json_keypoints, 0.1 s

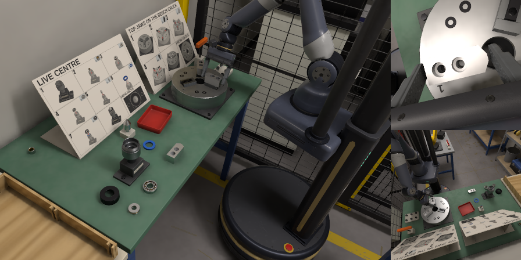R 425 197 116, -14 45 -88, 96 28 0, 86. Base. Camera -291 1123 863, 47 -57 -67, -70 -71 11
{"arm": {"points": [441.7, 142.6, 221.6, 374.6, 181.9, 116.1, 476.1, 211.7, 115.6]}, "base": [0.0, 0.0, 0.000]}

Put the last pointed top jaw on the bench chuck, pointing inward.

{"arm": {"points": [441.6, 143.5, 242.9, 375.9, 183.4, 137.4, 474.6, 212.4, 137.0]}, "base": [0.1, -0.2, 0.000]}
